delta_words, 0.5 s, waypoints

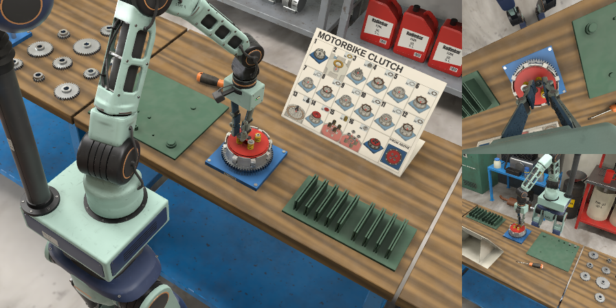R 77 1110 1153, 0 100 0, -76 0 65, 19. Base. Camera 2113, 3 72 69, 100 -5 0

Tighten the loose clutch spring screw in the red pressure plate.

R right 2 down 2 ccw 50 open 15 B500500500
